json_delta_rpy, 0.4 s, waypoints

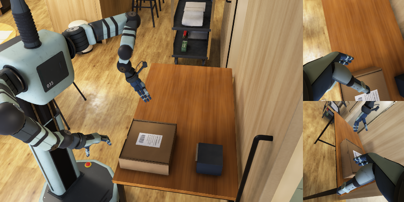R 350 -65 938, 6 15 -99, 37 91 17, 81, tips 12 -10 103, 18 89 104, 3 89 105, -10 90 102. L 404 290 983, 80 -26 -55, 33 -57 75, 81, tips 12 10 103, 18 -89 104, 3 -89 105, -11 -90 102. Base. Camera 977 -616 1869, -40 65 -65, 87 50 -4

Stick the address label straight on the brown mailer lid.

{"right": {"position": {"x": 13.5, "y": -40.3, "z": 36.3}, "rotation": {"roll": 0.0, "pitch": 0.0, "yaw": -7.0}, "thumb": {"thumb_x": 0.3, "thumb_y": 0.8, "thumb_z": 0.2}, "index": {"index_x": -0.1, "index_y": 0.2, "index_z": 0.2}, "middle": {"middle_x": 0.0, "middle_y": 0.2, "middle_z": 0.0}, "ring": {"ring_x": 0.0, "ring_y": -0.2, "ring_z": -0.1}}, "left": {"position": {"x": -0.1, "y": 0.0, "z": 0.1}, "thumb": {"thumb_x": 0.0, "thumb_y": 0.4, "thumb_z": 0.6}, "index": {"index_x": -0.1, "index_y": 0.2, "index_z": 0.2}, "middle": {"middle_x": 0.1, "middle_y": -0.2, "middle_z": 0.0}, "ring": {"ring_x": 0.1, "ring_y": -0.2, "ring_z": -0.1}}, "base": {"forward": 0.1, "left": 0.2, "turn_left": 0.0}}
